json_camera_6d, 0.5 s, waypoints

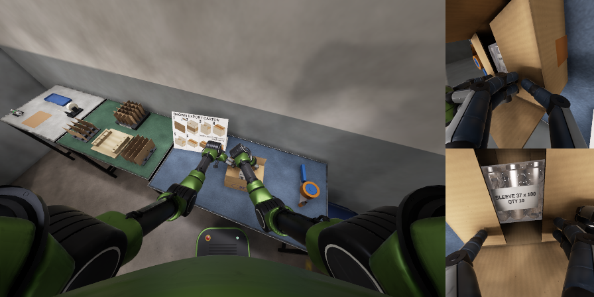R 161 119 995, 4 38 93, -97 -22 13, 109, tips 0 -64 146, 12 62 147, -12 63 146. L 63 110 997, 68 53 50, -55 -6 83, 4, tips 0 11 146, 12 -11 146, -12 -10 146. Base. Head 0 57. Camera 1030, 0 -54 -84
{"right": {"position": [0.161, 0.119, 0.995], "rotation": [-0.253, 0.899, -0.356, -0.967, -0.221, 0.128], "gripper": 0.109, "thumb": [0.000, -0.064, 0.146], "index": [0.012, 0.062, 0.147], "middle": [-0.012, 0.063, 0.146]}, "left": {"position": [0.063, 0.110, 0.997], "rotation": [-0.474, 0.844, -0.250, -0.554, -0.065, 0.830], "gripper": 0.004, "thumb": [0.000, 0.011, 0.146], "index": [0.012, -0.011, 0.146], "middle": [-0.012, -0.010, 0.146]}, "base": [0.000, 0.000, 0.000], "head": [0.000, 0.996]}

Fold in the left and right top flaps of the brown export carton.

{"right": {"position": [0.160, 0.121, 0.998], "rotation": [-0.254, 0.898, -0.359, -0.967, -0.225, 0.121], "gripper": 0.126, "thumb": [0.000, -0.071, 0.147], "index": [0.012, 0.077, 0.146], "middle": [-0.012, 0.072, 0.146]}, "left": {"position": [0.053, 0.101, 0.987], "rotation": [-0.467, 0.845, -0.261, -0.559, -0.053, 0.828], "gripper": 0.015, "thumb": [0.000, 0.021, 0.148], "index": [0.012, -0.011, 0.147], "middle": [-0.012, -0.013, 0.147]}, "base": [0.000, 0.000, 0.000], "head": [0.003, 0.996]}
